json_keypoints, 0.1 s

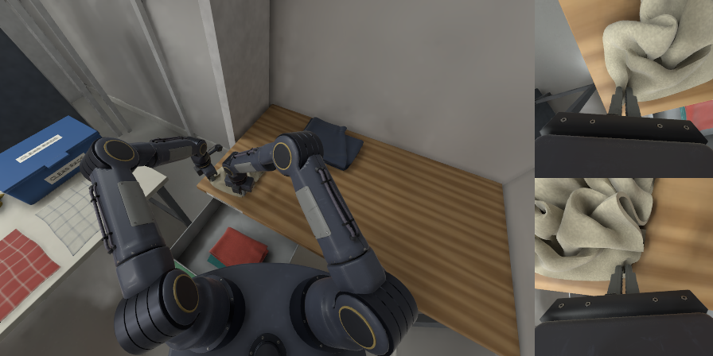R 508 111 816, 7 -2 -100, -29 -96 0, 5. L 588 260 816, 5 -6 -100, -78 -63 -1, 5. Base. Head 0 55. Camera 45 1 1592, 57 0 -82, 0 -100 0
{"right": {"points": [499.7, 113.0, 935.6, 511.8, 122.9, 816.0, 504.7, 99.1, 815.8]}, "left": {"points": [581.6, 267.2, 935.5, 578.2, 252.5, 815.7, 597.9, 268.3, 815.9]}, "base": [0.0, 0.0, 0.000], "head": [-0.001, 0.959]}

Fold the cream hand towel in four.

{"right": {"points": [499.4, 112.9, 932.7, 511.5, 123.5, 813.0, 504.0, 98.3, 812.9]}, "left": {"points": [581.5, 266.8, 932.4, 579.0, 253.7, 812.8, 594.6, 266.2, 812.7]}, "base": [-0.1, 0.0, 0.000], "head": [0.001, 0.960]}
